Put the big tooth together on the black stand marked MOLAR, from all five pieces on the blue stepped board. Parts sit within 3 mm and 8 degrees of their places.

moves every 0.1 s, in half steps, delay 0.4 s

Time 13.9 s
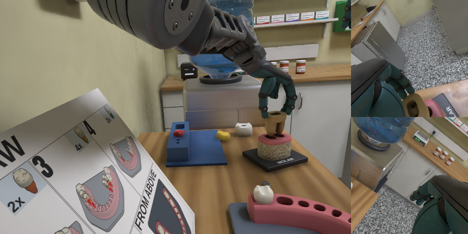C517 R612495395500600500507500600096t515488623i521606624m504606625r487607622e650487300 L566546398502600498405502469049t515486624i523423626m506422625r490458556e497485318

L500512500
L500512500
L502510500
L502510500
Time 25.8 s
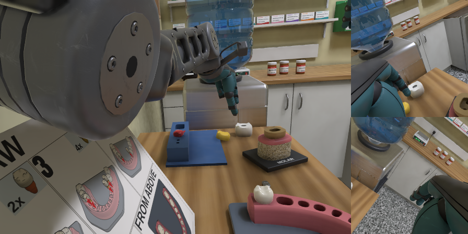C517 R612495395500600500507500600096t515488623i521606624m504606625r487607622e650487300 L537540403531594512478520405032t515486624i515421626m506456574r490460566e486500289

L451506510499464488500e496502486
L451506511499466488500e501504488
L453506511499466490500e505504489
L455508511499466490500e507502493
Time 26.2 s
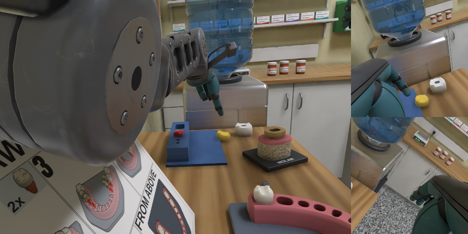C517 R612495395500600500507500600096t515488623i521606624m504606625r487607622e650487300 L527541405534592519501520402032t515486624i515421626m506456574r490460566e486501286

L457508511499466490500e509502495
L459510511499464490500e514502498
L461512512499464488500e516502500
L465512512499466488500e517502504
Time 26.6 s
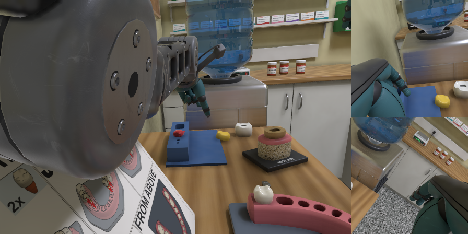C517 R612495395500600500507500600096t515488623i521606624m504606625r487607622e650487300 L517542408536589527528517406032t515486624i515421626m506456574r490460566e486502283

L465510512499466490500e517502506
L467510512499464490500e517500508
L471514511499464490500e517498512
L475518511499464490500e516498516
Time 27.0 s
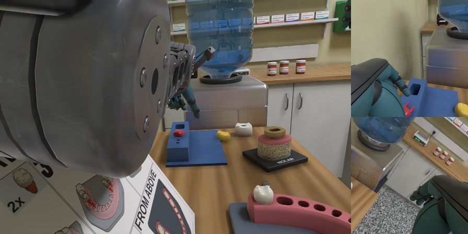C517 R612495395500600500507500600096t515488623i521606624m504606625r487607622e650487300 L507545411536586537556512418032t515486624i515421626m506456574r490460566e489502283

L479518510499466490500e514496519
L485516510499470490500e508496519
L489514507499476492500e502494518
L491510505499482494500e498496516
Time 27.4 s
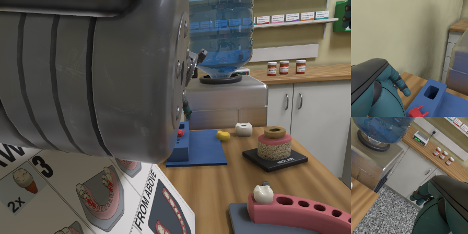C517 R612495395500600500507500600096t515488623i521606624m504606625r487607622e650487300 L501547414532584544574507433032t515486624i515421626m506456574r490460566e492502285

L494506505500486496500e499496512
L498504502
hold
hold
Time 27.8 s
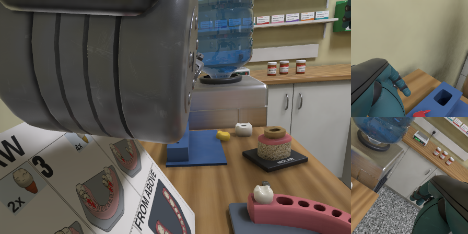C517 R612495395500600500507500600096t515488623i521606624m504606625r487607622e650487300 L498550416528582550587501451032t515486624i515421626m506456574r490460566e493501290

hold
L502504504e494498505
L503510506e491496511
L503516508e492494515
L505522509e492492517
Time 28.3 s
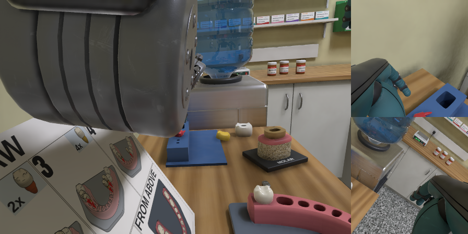C517 R612495395500600500507500600096t515488623i521606624m504606625r487607622e650487300 L497551416527582551589500454032t515486624i515421626m506456574r490460566e493500290

L505526511e488490521
L505528511e487490524
L507530509e487488524
L507530507e489488523
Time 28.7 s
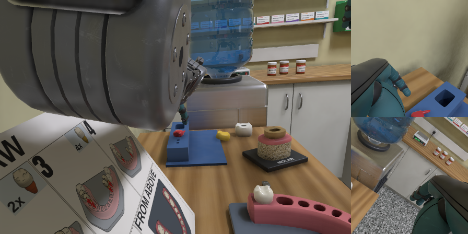C517 R612495395500600500507500600096t515488623i521606624m504606625r487607622e650487300 L498554417527582551589500454032t515486624i515421626m506456574r490460566e492500292

L503526506e492490519
L500522504e496492515
L500516500e495494511
L500512500e495494509
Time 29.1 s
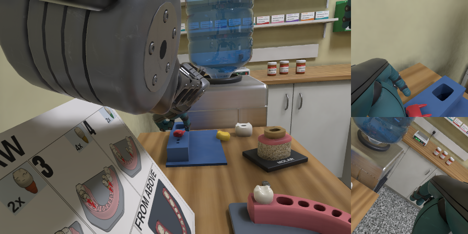C517 R612495395500600500507500600096t515488623i521606624m504606625r487607622e650487300 L500561420527582551589500454032t515486624i515421626m506456574r490460566e489497299

Le496496504
L500502500
hold
hold
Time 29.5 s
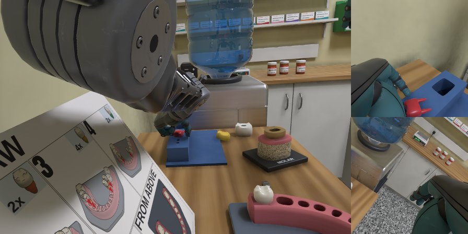C517 R612495395500600500507500600096t515488623i521606624m504606625r487607622e650487300 L500564420527582551589500454032t515486624i515421626m506456574r490460566e488496301

L500500500t500494500i500505499
L498498500i500505500
Li500501500
Lt500496500i501503500r500500499
Lt500492499i501507499m500500497r500500497
hold
Lm500500497r500500497
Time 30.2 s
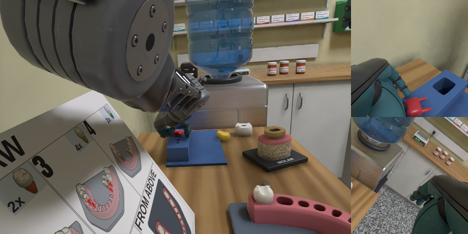C517 R612495395500600500507500600096t515488623i521606624m504606625r487607622e650487300 L500565420527582551589500454030t515484624i515422626m506456574r490460566e488495301

Lm500500497r500500497
Lm500500497r500500497
Lm500500497r500500497
hold
Lm500500497r500499498
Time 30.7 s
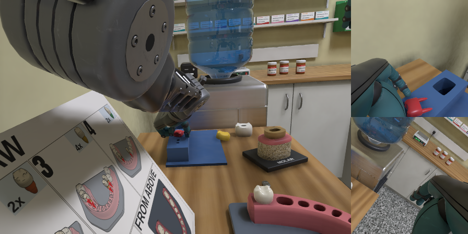C517 R612495395500600500507500600096t515488623i521606624m504606625r487607622e650487300 L500565420527582551589500454030t515484625i515422625m506456571r490460563e488495301

hold
hold
Lm500499498r500499499
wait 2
L500498502
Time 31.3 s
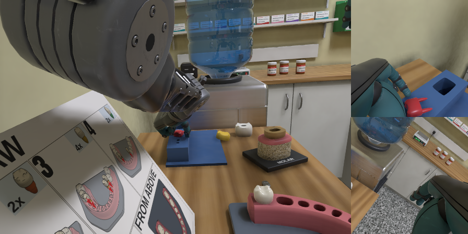C517 R612495395500600500507500600096t515488623i521606624m504606625r487607622e650487300 L500565420527582551589500454030t515484625i515422625m506456566r490459559e488495301

L500496502
hold
Lt500492499i501507499r500499499
Lt500495500i500505500
Lt499499501i499502501m500501510r500502508
Lt499499501i499501501
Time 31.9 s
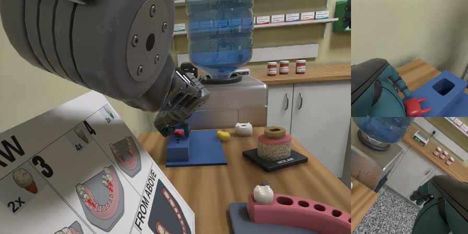C517 R612495395500600500507500600096t515488623i521606624m504606625r487607622e650487300 L500564421527582551589500454022t515478624i516428625m506455564r490458558e488495301

Lt500498500i500503500
Lt500496500i500505500
Lt500495500i500505500r500500501
Lt500498499i500502499
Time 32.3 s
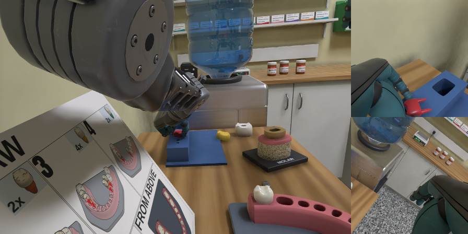C517 R612495395500600500507500600096t515488623i521606624m504606625r487607622e650487300 L500564421527582551589500454016t515475624i515431625m506457572r490460563e488495301

Lt501493498i501506498m500500498r500499498
Lm500500497r500500497
Li501507499
Lm500500497r500500497
Lm500500497r500500497
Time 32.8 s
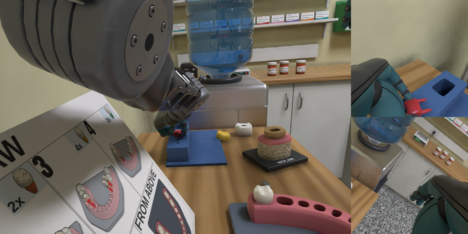C517 R612495395500600500507500600096t515488623i521606624m504606625r487607622e650487300 L500564421527582551589500454014t515474624i515433625m506456574r490460566e488495301

Lm500500497
Lt500493499m500500497r500500497
hold
Lm500500497r500499498
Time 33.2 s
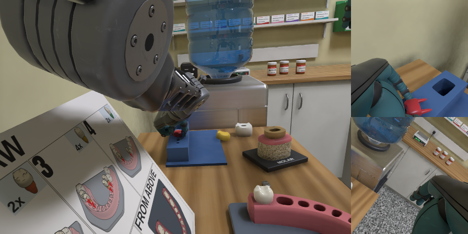C517 R612495395500600500507500600096t515488623i521606624m504606625r487607622e650487300 L500564421527582551589500454013t515473624i516433625m506456570r490460562e488495301

hold
L500498500
L500496500m500499499r500499499
L498492500
L498486500
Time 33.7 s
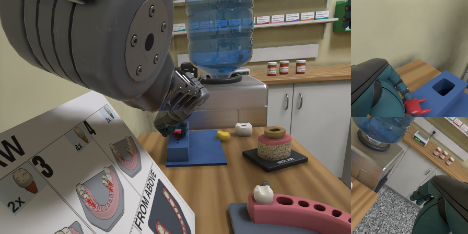C517 R612495395500600500507500600096t515488623i521606624m504606625r487607622e650487300 L500564421527582551589500454013t515473624i515433626m506456565r490459558e488495301

L500482500
L502478500
L500474500
L498474500
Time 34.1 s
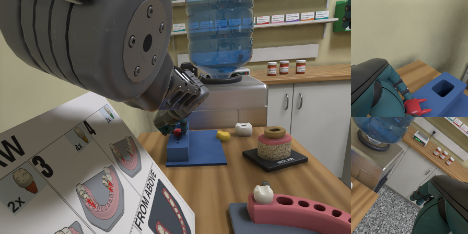C517 R612495395500600500507500600096t515488623i521606624m504606625r487607622e650487300 L500563421527582551589500454014t515473624i515433626m506455564r490458557e487495301

L500480500
L502488500
hold
hold
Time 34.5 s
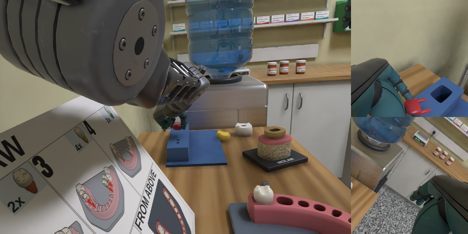C517 R612495395500600500507500600096t515488623i521606624m504606625r487607622e650487300 L500558421527582551589500454014t515473624i515433626m506455564r490458557e486496300

L502496500500504504500
L506492497501510510500
L509488493502514516500
L513484492502518520500
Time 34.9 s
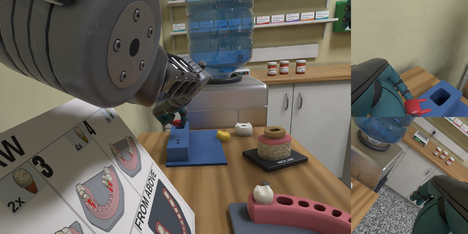C517 R612495395500600500507500600096t515488623i521606624m504606625r487607622e650487300 L500555421527582551589500454014t515473624i515433626m506455564r490458557e485496299

L519482492501522524500
L523480491501524526500
L527480489503526528500
L529482487503526528500e479496494
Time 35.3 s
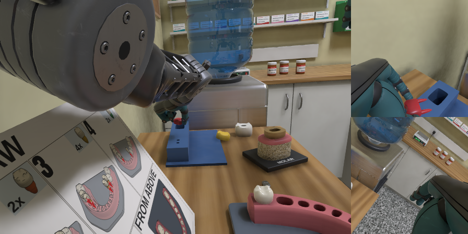C517 R612495395500600500507500600096t515488623i521606624m504606625r487607622e650487300 L501553419523584549583510445014t515473624i515433626m506455564r490458557e483496297

L533484486503526528500e479496496
L533484488503526526500
L537486488501526526500
L539488486501524528500
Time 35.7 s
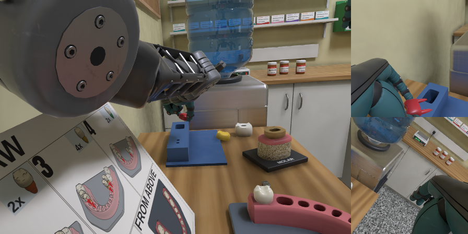C517 R612495395500600500507500600096t515488623i521606624m504606625r487607622e650487300 L507549417514587547568526431014t515473624i515433626m506455564r490458557e479496296

L543486485503524528500t502493498
L544488483503526526500
L542490483503526526500
L543490485503526528500
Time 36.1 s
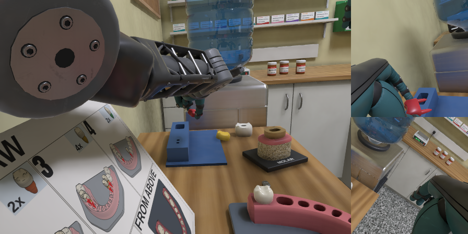C517 R612495395500600500507500600096t515488623i521606624m504606625r487607622e650487300 L513546414506588547549538422014t515473624i515433626m506455564r490458557e477495295

L545492485501526528500
L546492483501526526500e495492511
L546494483503524526500t500494499e495492513
L547496485503524528500e499496510
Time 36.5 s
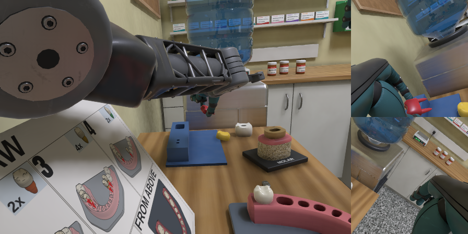C517 R612495395500600500507500600096t515488623i521606624m504606625r487607622e650487300 L522544411497587548525548416014t516473624i515433626m506455564r490458557e476495295

L549496485501526528500
L548496483501526526500
L544500483503526526500
L544500483503526526500
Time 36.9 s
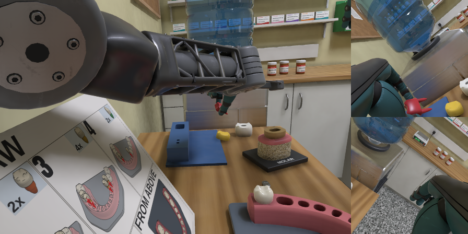C517 R612495395500600500507500600096t515488623i521606624m504606625r487607622e650487300 L532542407488585551498552414014t516473624i515433626m506455564r490458557e475494297

L543500485501526528500
L543500485501524528500
L541502485503524526500
L541504487503526526500
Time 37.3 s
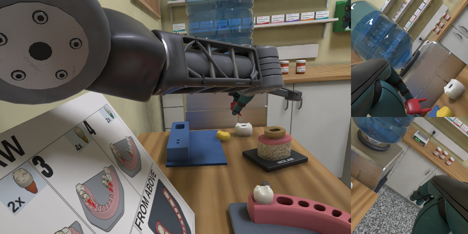C517 R612495395500600500507500600096t515488623i521606624m504606625r487607622e650487300 L543541403481580557468549419014t516473624i515433626m506455564r490458557e476493299

L537506488501526528500e505488524
L537506488501526528500e505486524
L533508488501526526500e504488522
L531510489501524526500e506490519
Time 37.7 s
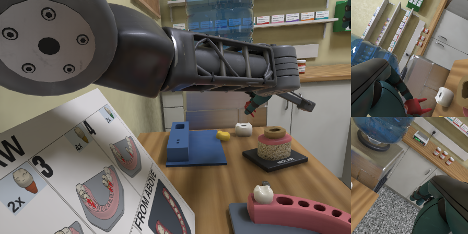C517 R612495395500600500507500600096t515488623i521606624m504606625r487607622e650487300 L551542401476574562444542428014t516473624i515433626m506455564r490458557e477492302

L527512491503524528500e506490521
L527512491503526526500
L523514493501526526500
L518516496501524526500
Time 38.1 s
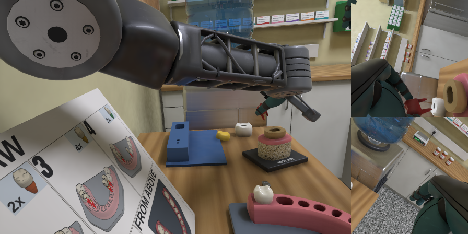C517 R612495395500600500507500600096t515488623i521606624m504606625r487607622e650487300 L558543398473569567426530440014t516473624i515433626m506455564r490458557e478490306

L514512496501522524500
L510510497500518520500
L506508497502514514500
L504506498501510510500t499493499
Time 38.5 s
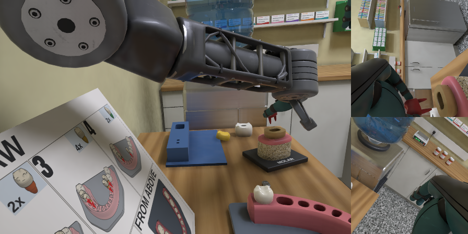C517 R612495395500600500507500600096t515488623i521606624m504606625r487607622e650487300 L563545397473562574412515456014t516473624i515433626m506455564r490458557e479487311

hold
hold
hold
hold
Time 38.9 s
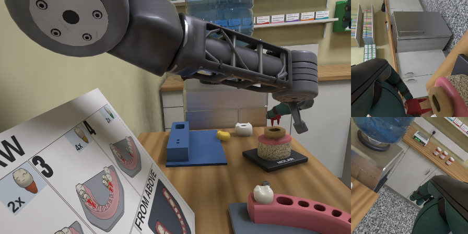C517 R612495395500600500507500600096t515488623i521606624m504606625r487607622e650487300 L565547397475557578406503467014t516473624i515433626m506455564r490458557e480485314

L500500502498502498500
L500502504496502496500
L498504502
L498506500498500500500
